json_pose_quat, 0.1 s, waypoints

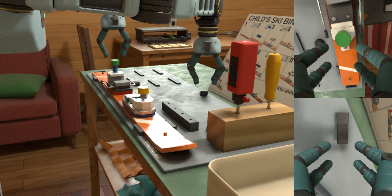R 592 -101 895, 0 0 -100, 89 -45 0, 38, tips 19 -27 131, 19 27 131, -19 27 131, -19 -27 131. L 356 124 959, 0 1 -100, -99 15 0, 43, tips 19 28 132, 19 -31 131, -19 -29 131, -19 29 131. Base. Camera 89 -955 1140, 32 90 -30, 94 -34 0
{"right": {"position": [0.592, -0.101, 0.895], "rotation": [0.000, 0.853, 0.522, 0.001], "gripper": 0.038, "thumb": [0.019, -0.027, 0.131], "index": [0.019, 0.027, 0.131], "middle": [-0.019, 0.027, 0.131], "ring": [-0.019, -0.027, 0.131]}, "left": {"position": [0.356, 0.124, 0.959], "rotation": [0.003, -0.651, 0.759, 0.001], "gripper": 0.043, "thumb": [0.019, 0.028, 0.132], "index": [0.019, -0.031, 0.131], "middle": [-0.019, -0.029, 0.131], "ring": [-0.019, 0.029, 0.131]}, "base": [0.000, 0.000, 0.000]}

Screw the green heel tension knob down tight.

{"right": {"position": [0.593, -0.100, 0.895], "rotation": [-0.001, 0.855, 0.519, 0.001]}, "left": {"position": [0.351, 0.117, 0.959], "rotation": [0.001, -0.762, 0.648, -0.001], "gripper": 0.041, "index": [0.019, -0.029, 0.131], "middle": [-0.019, -0.028, 0.131]}}
